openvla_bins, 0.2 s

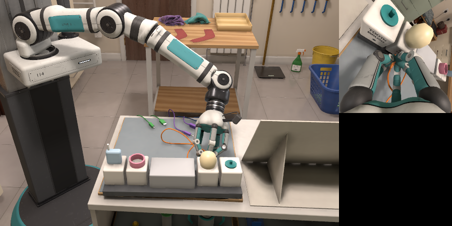R 116 138 995, -20 94 -27, -95 -12 28, 5, tips 0 -10 143, 8 -4 142, 5 7 142, -3 13 145, -12 -9 145. Base. Camera 1560, 0 -85 -53

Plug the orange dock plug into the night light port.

129 129 128 128 128 128 0 128 131 126 123 130 124 125 125 125 131 125 124 132 130 124 128 128 128
